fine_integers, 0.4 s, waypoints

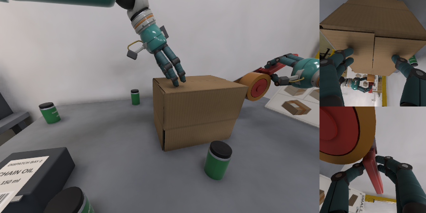R 657 -440 1014, 100 5 0, -2 30 96, 16, tips 0 -19 146, 12 12 145, -12 16 146. L 562 -42 1003, 7 -50 -86, 97 23 -5, 85, tips 0 51 146, 12 -50 146, -12 -51 146. Base. Head 0 26. Camera 199 -1 1074, 90 0 -44, 0 -100 0
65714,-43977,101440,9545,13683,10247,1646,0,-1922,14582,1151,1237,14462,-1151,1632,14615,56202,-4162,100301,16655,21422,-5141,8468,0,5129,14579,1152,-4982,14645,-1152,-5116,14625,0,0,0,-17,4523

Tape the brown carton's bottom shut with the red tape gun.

65715,-43377,103640,9919,13632,10535,145,0,565,13372,1152,227,14059,-1151,74,14068,56202,-3962,99101,16709,21517,-5146,8627,0,5236,14593,1151,-5089,14744,-1152,-5082,14627,15,29,-4,64,4496
